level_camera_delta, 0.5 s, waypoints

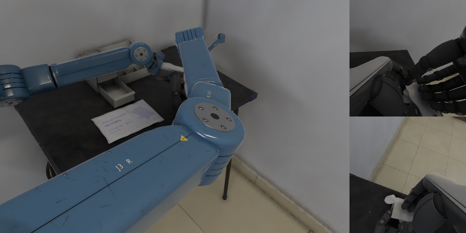R 111 634 836, -8 82 56, 47 53 -71, 33, tips 15 24 176, 29 76 178, 6 79 178, -17 82 173, -39 88 155. L 82 666 859, 36 77 -53, -78 -6 -62, 44, tips 23 -21 176, 30 -111 178, 9 -62 105, -14 -57 94, -31 -56 85. Camera 683, 1 64 77, 100 -2 0

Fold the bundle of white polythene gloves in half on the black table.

R492497485503500496504t500501500i501511501m500500500r500500500l500500500 L500503499500500501501t499500500i499499500m500500500r500500500l500500500
